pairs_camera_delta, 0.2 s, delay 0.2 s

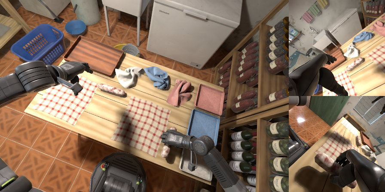R 136 263 778, -9 38 92, -93 -37 6, 37, tips 16 18 124, 20 70 125, 3 70 125, -12 70 121, -28 66 109. L -264 -62 595, -9 38 92, -34 86 -39, 96, tips 15 12 123, 21 -106 124, 4 -106 125, -13 -107 122, -28 -104 102. Base. Camera 858, 9 -38 -92

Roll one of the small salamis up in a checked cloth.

R: position x=-22 y=-20 z=-14 rotation rx=-1.4 ry=+5.6 rz=+13.4 grip=-15 thumb thumb_x=-1 thumb_y=+22 thumb_z=-5 index index_x=+0 index_y=-12 index_z=-3 middle middle_x=+0 middle_y=-6 middle_z=-2 ring ring_x=+0 ring_y=-3 ring_z=-1 little little_x=+0 little_y=-1 little_z=+0 | L: position x=+0 y=+0 z=+0 | base forward=+0 left=+0 turn_left=+0.0
